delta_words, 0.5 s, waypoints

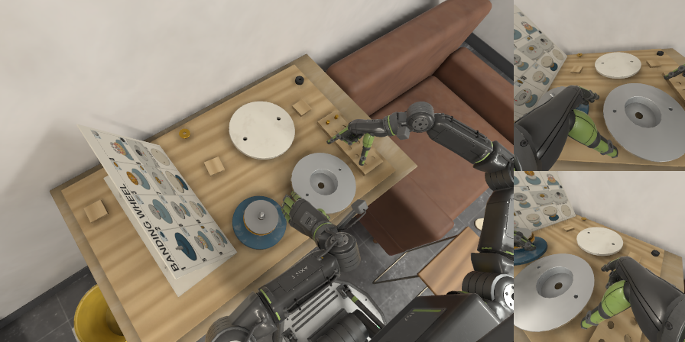R 339 816 440, -30 87 -39, -81 -1 59, 71, tips 15 -12 123, 15 105 124, 7 44 74, -10 40 66, -21 39 60. L 211 816 259, 28 86 42, 83 0 -56, 96, tips 15 12 123, 21 -104 125, 4 -106 126, -13 -107 122, -28 -104 103. Base. Camera 904, 7 91 41, 100 -8 0

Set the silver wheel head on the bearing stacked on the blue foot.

R left 1 close 1t500500500i500500500m500500500r500500500l500500500 L right 0 close 18t500500500i495499499m501553475r501552483l504536503 B500500500
